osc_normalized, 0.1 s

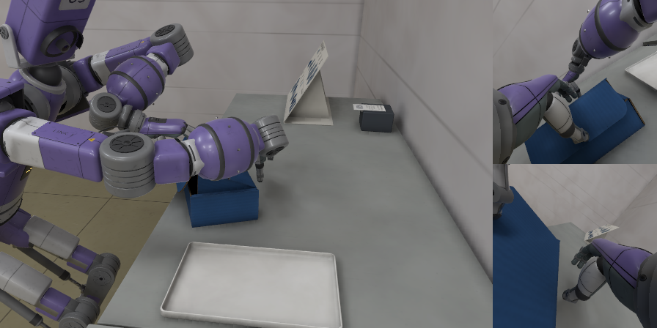R 631 26 852, 0 34 -94, 1 94 34, 58, tips 15 11 125, 24 83 125, 6 84 125, -10 40 66. L 463 -51 900, 48 5 -88, -87 -10 -48, 73, tips 15 -2 124, 24 -91 125, 6 -90 126, -10 -40 66. Base. Camera 619 -945 1300, -2 91 -41, 100 3 1

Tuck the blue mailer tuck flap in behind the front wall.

[0.000, 0.000, 0.000, 0.000, 0.000, 0.000, -0.20, 0.000, 0.000, 0.000, 0.000, 0.000, 0.000, 0.000, 0.000, 0.000, 0.000, 0.000, 0.000, 0.036, 0.012, -0.005, -0.004, -0.014, -0.001, -0.51, 0.000, 0.000, 0.000, 0.000, 0.000, 0.000, 0.000, 0.000, 0.000, 0.000, 0.000, 0.000, 0.000, 0.000, 0.000]
